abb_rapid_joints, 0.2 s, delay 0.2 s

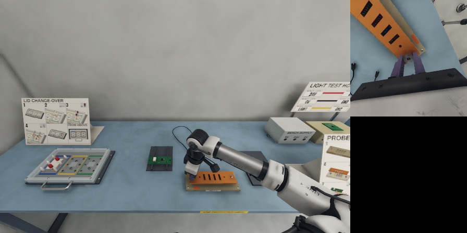R joints 79 92 -90 134 -89 89 -11, 578 -75 63, 0 0 -100, -91 42 0, 24. Torso joints 683. Base. Camera 258 2 613, 82 2 -57, 2 -100 0
MoveAbsJ [79.2,91.6,-90.2,133.8,-89.0,89.1,-10.5], vmax, fine, tool0;
g_MoveTo 24.3;
Set_torso [683.3];
Set_base [0.0,0.0,0.0];

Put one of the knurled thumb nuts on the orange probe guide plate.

MoveAbsJ [79.3,93.3,-89.6,133.9,-87.5,88.0,43.3], vmax, fine, tool0;
g_MoveTo 13.5;
Set_torso [674.9];
